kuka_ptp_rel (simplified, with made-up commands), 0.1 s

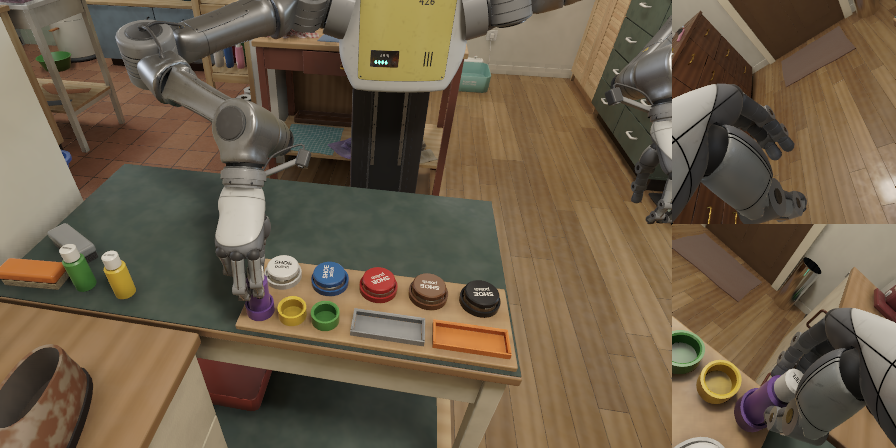R joints 64 63 -71 105 46 -63 70, 726 -272 884, 2 0 -100, 100 -4 2, 26, tips 15 30 134, 26 73 135, 6 72 135, -11 46 60. L joints 98 96 -122 131 41 -43 85, 565 401 922, 0 0 -100, -100 -9 0, 42, tips 14 -21 135, 25 -80 135, 7 -80 135, -12 -81 131. Torso joints 649. Base. Camera 1193 -137 1376, -78 -2 -63, -2 100 0

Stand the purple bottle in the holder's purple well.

R: PTP_REL {A1 -0.02, A2 -0.11, A3 -0.02, A4 -0.10, A5 -0.06, A6 0.01, A7 0.01}
R: GRIP(11.8)
L: GRIP(42.6)
